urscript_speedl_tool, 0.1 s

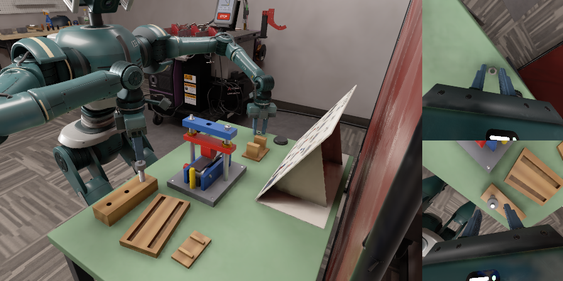R -197 379 619, 0 100 1, 38 1 -93, 50. L 210 510 996, 0 100 0, 100 0 9, 28. Base. Camera 522, 1 49 87, 100 -1 0

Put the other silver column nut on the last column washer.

speedl(in_tool([0.000, 0.000, 0.000, 0.00, 0.00, 0.00]), a=5) # right
rq_move(140) # right
speedl(in_tool([0.000, 0.000, 0.008, 0.00, 0.00, 0.00]), a=5) # left
rq_move(255) # left
set_base([0.000, 0.000, 0.00])
